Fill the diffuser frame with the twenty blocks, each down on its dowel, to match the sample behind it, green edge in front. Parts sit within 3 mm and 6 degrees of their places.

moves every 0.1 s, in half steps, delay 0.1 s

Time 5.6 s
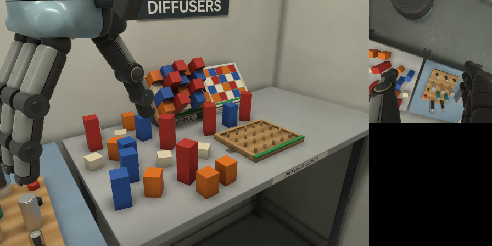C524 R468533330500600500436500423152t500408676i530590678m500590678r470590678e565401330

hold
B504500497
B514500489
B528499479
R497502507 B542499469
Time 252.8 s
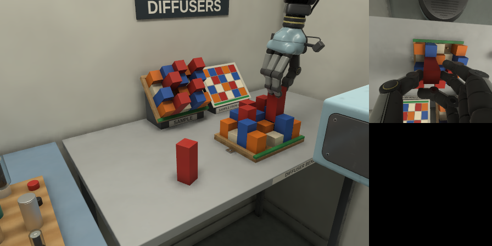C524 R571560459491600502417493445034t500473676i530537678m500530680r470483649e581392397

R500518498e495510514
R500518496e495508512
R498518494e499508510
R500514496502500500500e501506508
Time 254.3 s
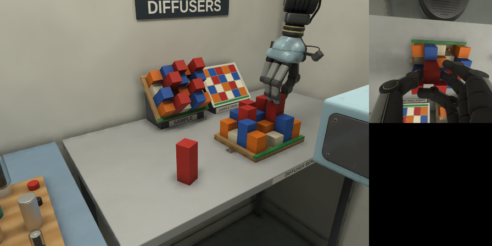C524 R571566458490600502417493444034t500473676i530537678m500530680r470483649e580395401

R500510502
R500506502
hold
R500500500
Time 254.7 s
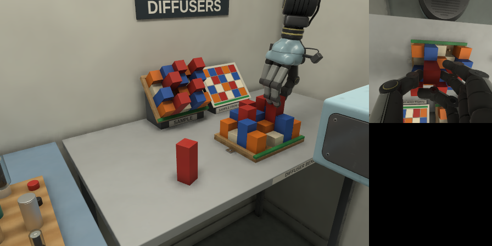C524 R571567458491600502417493444034t500473676i530537678m500530680r470483649e580396402

hold
hold
R500504500
R502510500
R502514500
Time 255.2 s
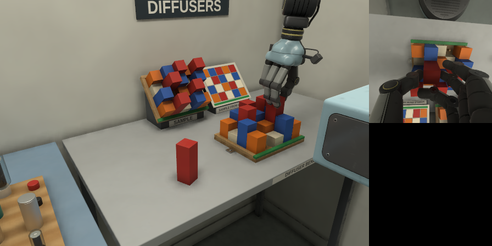C524 R571568458491600502417493444034t500473676i530537678m500530680r470483649e580397403

R500514500
R498514498
R500514498
R500518500
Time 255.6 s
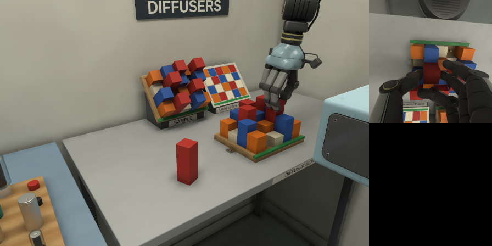C524 R571571458491600502417493444034t500473676i530537678m500530680r470483649e580398406

R500520502
R500516502
R500510500
R500504500502500502500
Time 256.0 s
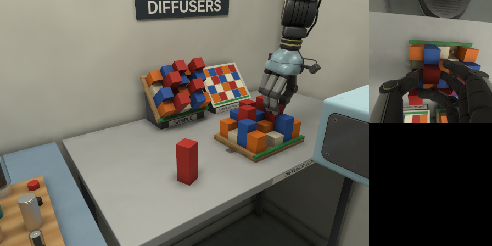C524 R571575458491600502417493445034t500473676i530537678m500530680r470483649e581401409

hold
hold
hold
Rt500485500m500509500
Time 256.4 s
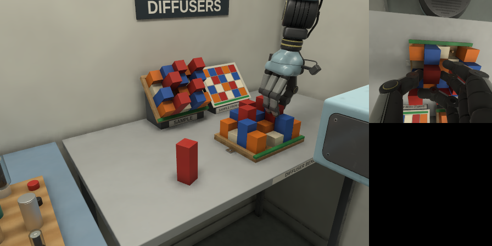C524 R571575458490599502417493444034t500473676i530537678m500530680r470483649e582400409

R502500500
Rt500485500m500510500
Rt500490500
Rt500497500m500501499
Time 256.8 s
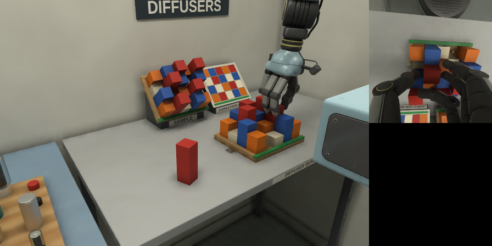C524 R571575458490599502417493444058t500458676i530537678m500540680r470483649e582400409

Rt500501500m500499499
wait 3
R500490500
R498480500
R496470498
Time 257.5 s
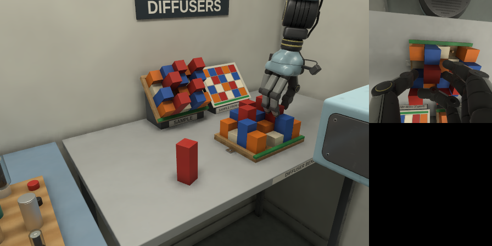C524 R571574458490599502417493444057t500458676i530537678m500539679r470483649e582399407

R492464495500498498500
R483468489
R473476480500496500500
R462488469500494500500e474486474
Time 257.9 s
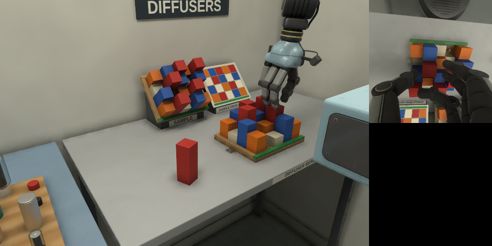C524 R568567457490599503418493444057t500458676i530537678m500539679r470483649e580395401

R451494460500494498500
R434498449500492498500
R420498442500490498500
R418498439500488500500
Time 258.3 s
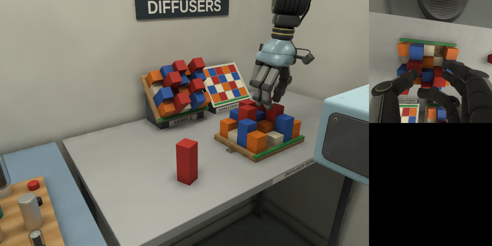C524 R555566446491600502421494439057t500459676i530537678m500539679r470483649e572393395

R417496439500486500500
R417496435500486498500
R417498433502486498500e445494456
R417498435502486498500e447496456
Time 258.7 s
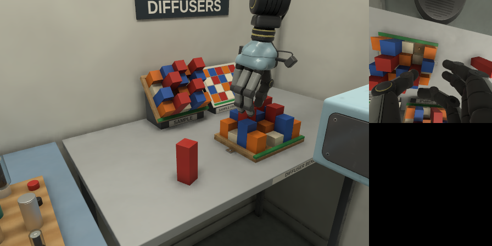C524 R538565433492600502427496431057t500459676i530537678m500539679r470483649e562391387

R417498437500486500500e451498456
R416494439500484500500e453498454
R414492439500486500500
R412492439502486498500
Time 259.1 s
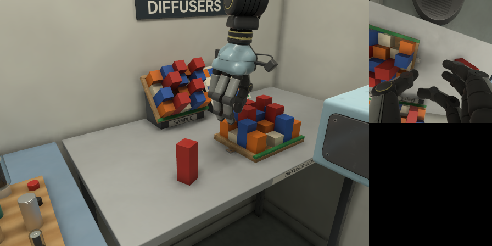C524 R523565422492600502434497425057t500459676i530537678m500539679r470483649e552390377

R414496439500488498500
R422500440500490500500
R434502447500490500500
R447508456500492500500
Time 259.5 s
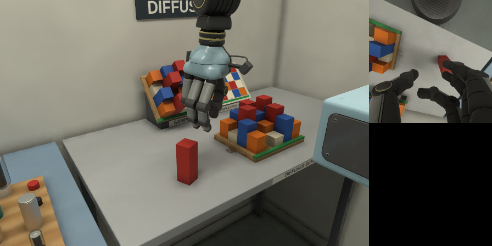C524 R506564410493600502440498420057t500459676i530537678m500539679r470483649e543391368

R457518465500494500500
R472534478
R483542487
R494544494
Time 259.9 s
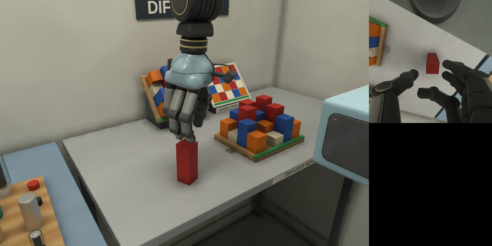C524 R498569403494600503443499418057t500459676i530537678m500539679r470483649e536395368

R500538498500498502500
R502530500e482520521
R500522502e485516513
R500512500e491510507
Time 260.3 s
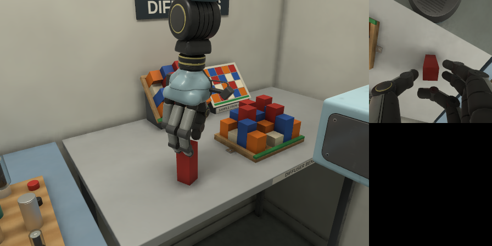C524 R498576403493600502444498417057t500459676i530537678m500539679r470483649e532400372

R500504500e500504504
Re502500500
hold
Rt500510500m500490499
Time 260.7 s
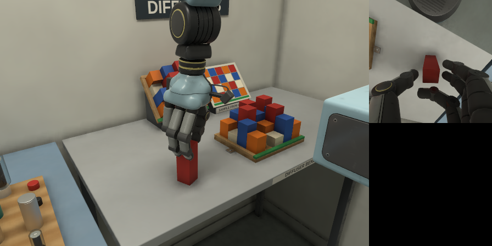C524 R498577403493600502444498417057t500459676i530537678m500539679r470483649e532400373

Rt500513500m500491500
Rm500491500
Rt500506500m500492500
Rt500503500m500492499
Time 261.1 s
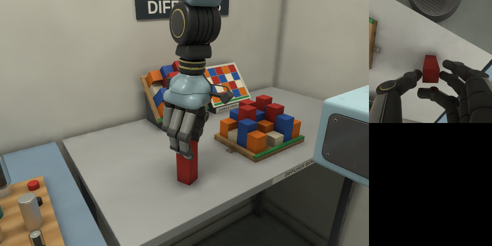C524 R498577403493600502444498417037t500469676i530537678m500530679r470483649e532400373

Rt500504500m500490499
Rt500506500m500489498
Rt500509499m500488497
Rt500510498m500487496
Rt500512497
Rt500512496
hold
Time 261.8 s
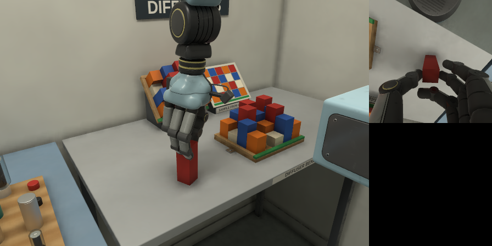C524 R498577403493600502444498417034t500471677i530537678m500529679r470483649e532400372

hold
R500490500
R502478500
R504462500500502500500
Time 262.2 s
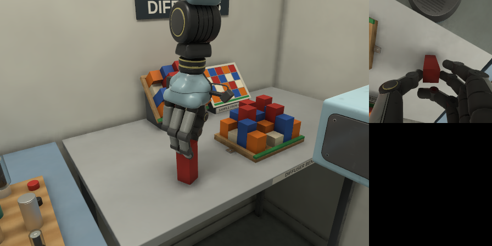C524 R498575403493600502444498417034t500472676i530537678m500529679r470483649e533398371

R508452503
R515450511500504500500
R527456518500506500500
R546466528500508500500
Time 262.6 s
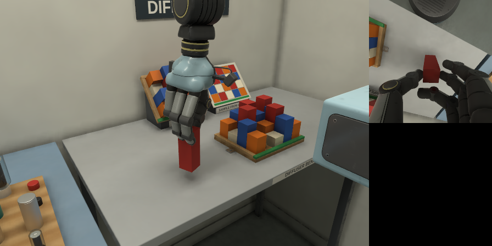C524 R501566405493600503441498419034t500472676i530537678m500530679r470483649e540392366

R561470535500510500500
R577470544498514500500
R584468549498516500500
R588468551500518500500
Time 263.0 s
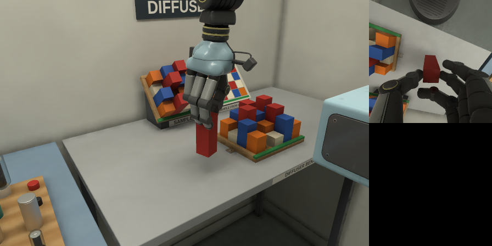C524 R516560413492600503434497425034t500472676i530537678m500530679r470483649e552387369

R590470551500518500500e550480502
R592470551500518500500
R592470553500518498500
R592470555500518498500
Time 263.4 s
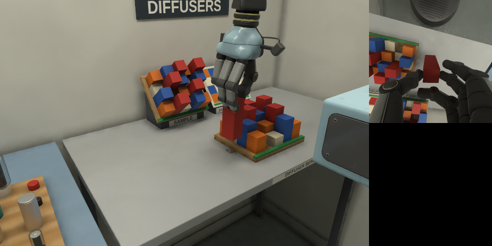C524 R534553424492600504425497434034t500472676i530537678m500530679r470483649e563383369

R590470551498516500500
R582472549498514500500
R573476542500512498500
R555482534500510498500
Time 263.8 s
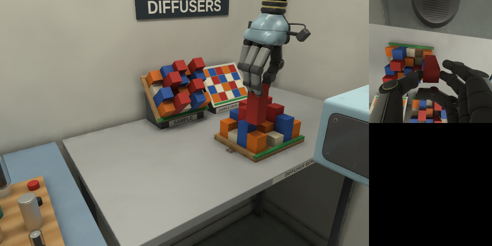C524 R551548434492600503419496442034t500472676i530537678m500530679r470483649e572381371

R544488526
R533502519500504500500
R521516512e492508519
R508526507
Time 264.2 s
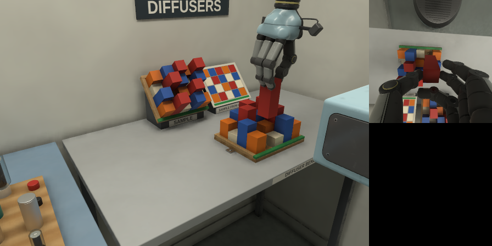C524 R559548438492600503417495445034t500472676i530537678m500530679r470483649e574382373

R502524504
R502516500
hold
hold
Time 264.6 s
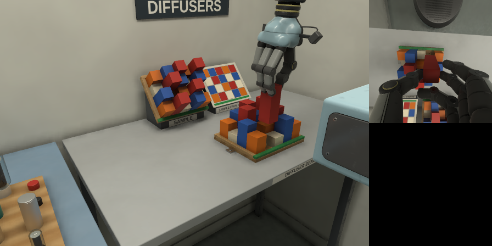C524 R559551438493600503417496445034t500472676i530537678m500530679r470483649e572383376

hold
hold
R502504500
R502508500
R502512500
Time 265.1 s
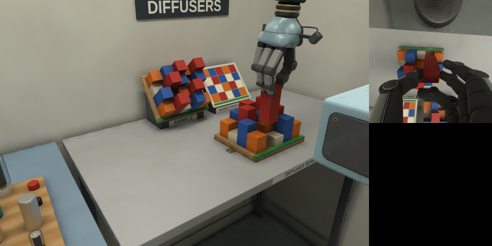C524 R559552438493600504417496444034t500472676i530537678m500530679r470483649e572384377

R502514500
R502516500
R500518500
R500518500
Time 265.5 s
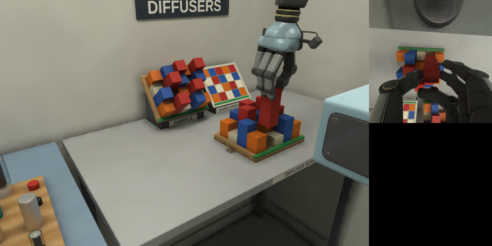C524 R559555438493600503417496445034t500472676i530537678m500530679r470483649e572385380

R502518498
R504520500
R504520502
R500520500
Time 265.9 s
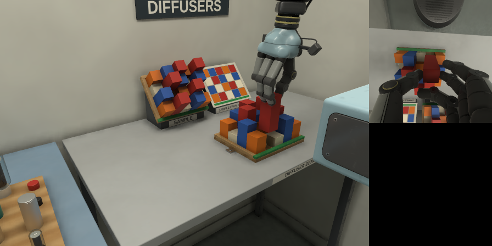C524 R560559438493600504417496445034t500472676i530537678m500530679r470483649e571387385

R496518498
R496518496
R496516498
R498512498
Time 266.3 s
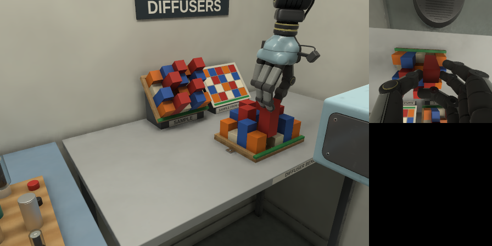C524 R559563438493600504417496445034t500472676i530537678m500530679r470483649e571389388

R498508500
hold
hold
hold
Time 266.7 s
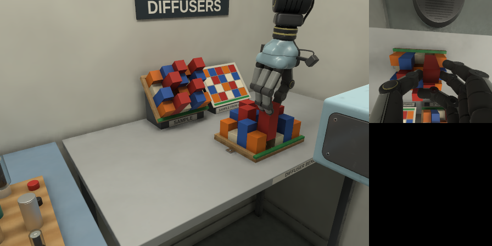C524 R559565438493600504417496445034t500472676i530537678m500530679r470483649e571390389

hold
R500500498502502500500
R500506498
R502512498
R502518502
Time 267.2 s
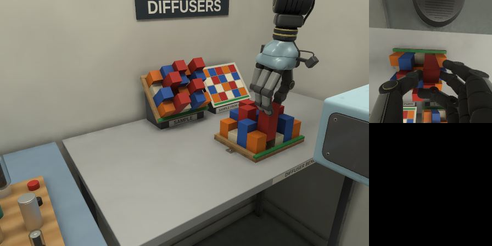C524 R559566438493600505416496445034t500472676i530537678m500530679r470483649e571390390

R502522504
R500522502
R500522500
R500520500
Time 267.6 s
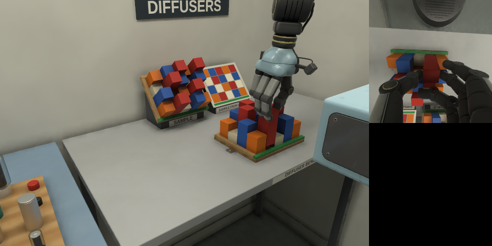C524 R559571438493600504416496445034t500472676i530537678m500530679r470483649e571393395

R500520500
R500516500
R500510500
R500504500
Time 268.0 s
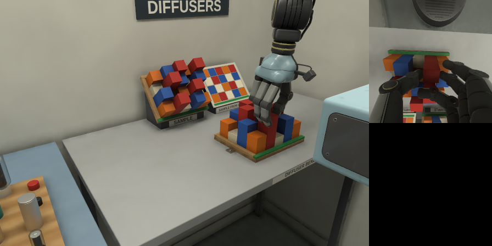C524 R559574438493600504416496445034t500472676i530537678m500530679r470483649e572395399

hold
hold
Rt500487500m500509500
Rt500485500
Rt500485500m500509500
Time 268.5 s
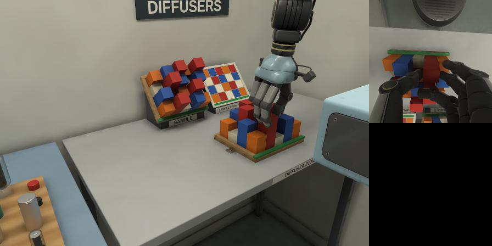C524 R559574438493600505416496445041t500467676i530537678m500532679r470483649e572395399

Rt500489500m500507500
Rt500498500m500502499
Rt500502500m500500499
hold
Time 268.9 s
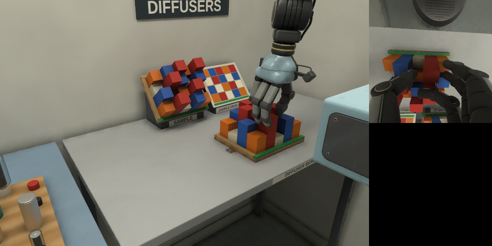C524 R559574438493600505416496445057t500458676i530537678m500539678r470483649e572395399

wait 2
R500490500
R502478500e492488475
R500462500
R500452500
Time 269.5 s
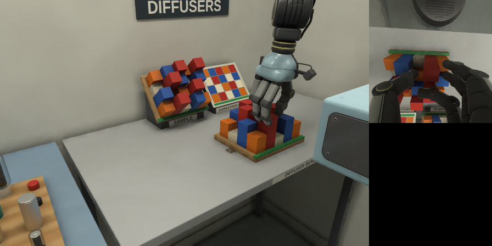C524 R559570438493600505416496445057t500459676i530537678m500539678r470483649e571393395

R500450502
R502456502
R500474502
hold
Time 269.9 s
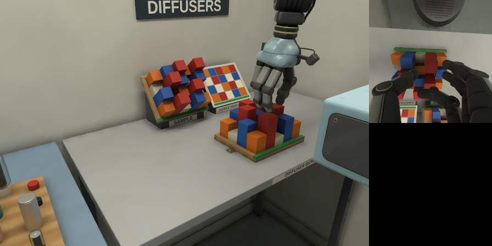C524 R559562438492600505416496445057t500459676i530537678m500539678r470483649e571388386

R500500500498500500500
hold
hold
R502486500t500502500m500498500r500527520
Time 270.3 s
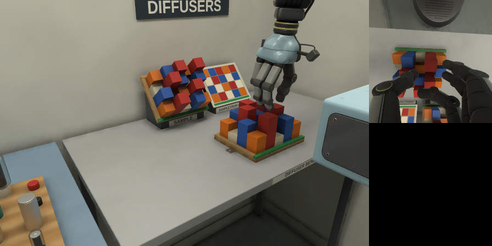C524 R559561438492600504416496445057t500459676i530537678m500539678r470483649e571388386

R504470502t500499500i500504500m500502500r500546526
R510454503t500495500i500507500m500505500r500553523
R518446503t500491500i500510500m500509500r500533510
R533446513t500489500i500511500m500511500r500527504
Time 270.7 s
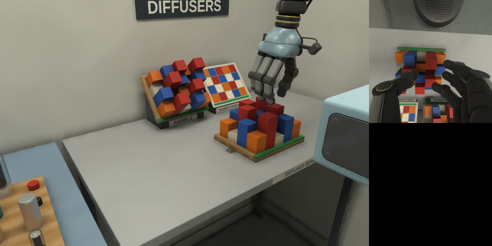C524 R560555439492600504417496445061t500457676i530541678m500541678r470530676e574384379

R551448520t500488500i500511500m500511500r500521501
R568452525t500488500i500512500m500511500r500519501e530484474
R578454528t500488500i500512500m500511500r500515500
R578454530t500488500i500512500m500512500r500512500
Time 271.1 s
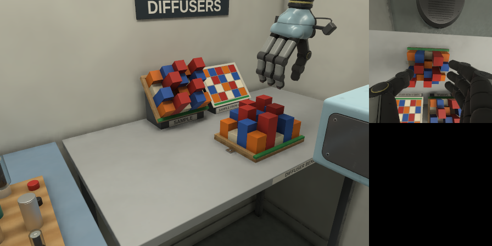C524 R572544443492600504417496445088t500444676i530555678m500555678r470555679e580380373

R576454530t500488500i500511500m500512500r500511500
R570462526t500487500i500511500m500512500r500511500
R561470521t500487500i500511500m500511500r500511500
R547478516t500488499i500511499m500511499r500511499
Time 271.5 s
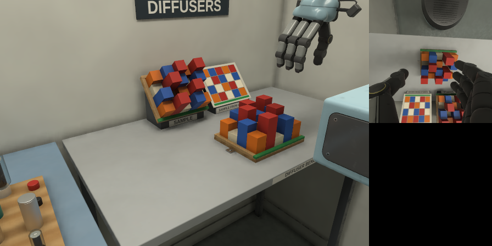C524 R587535448492600504417496445117t500429676i530569679m500570679r470569679e587379370

R533482511t500489499i500511499m500511499r500511499
R518490505t500490500i500510500m500511500r500511500
Rt500488500i500510500m500506501r500507501
Rt500489500i500509500m500508500r500509500
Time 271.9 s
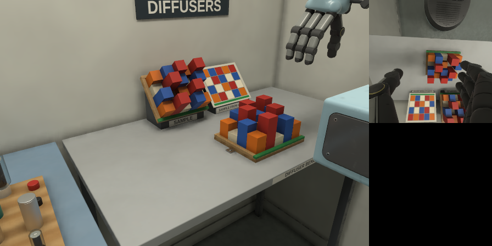C524 R593532450492600504417496445144t500416676i530584678m500584678r470584678e588378370

hold
hold
hold
hold
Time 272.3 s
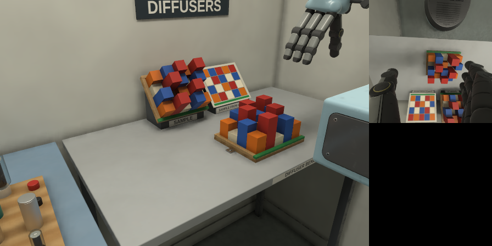C524 R593532450492600504416496445152t500407676i530591678m500590678r470591678e588378370

hold
hold
hold
hold
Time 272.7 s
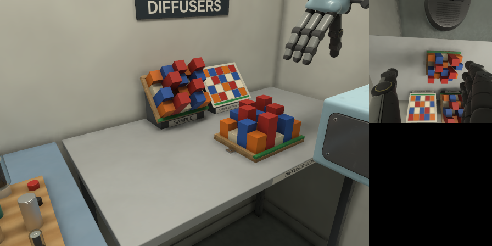C524 R593532450493600504416496445152t500407676i530591678m500590678r470591678e588378370

hold
hold
hold
hold
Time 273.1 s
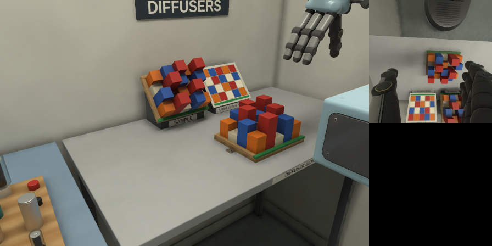C524 R593532450493600504416496445152t500407676i530591678m500590678r470591678e588378370

done
